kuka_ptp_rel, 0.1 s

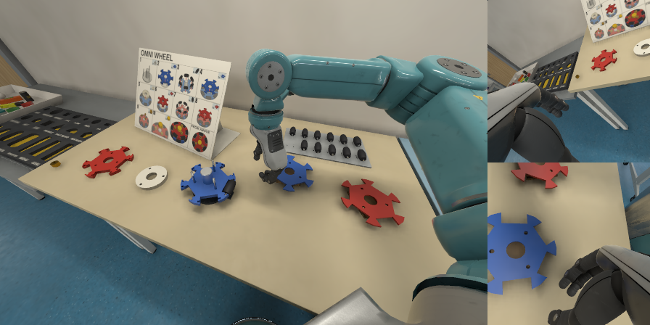R joints 117 44 -89 115 109 -97 -115, 462 -189 80, 48 7 -87, -87 -9 -49, 31, tips 15 24 125, 24 70 126, 7 70 125. L joints -59 83 134 120 104 -109 26, 331 437 268, 0 0 -100, -100 0 0, 96, tips 15 12 123, 21 -106 124, 4 -106 125. Torso joints 178. Base. Head -23 44. Camera 202 -31 383, 66 -27 -70, -38 -92 0

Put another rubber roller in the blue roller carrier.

R: PTP_REL {A1 -0.16, A2 1.04, A3 -0.07, A4 -2.14, A5 0.62, A6 0.10, A7 4.90}
R: GRIP(31.6)
L: PTP_REL {A1 0.03, A2 -0.05, A3 0.04, A4 0.02, A5 0.05, A6 -0.03, A7 -0.01}
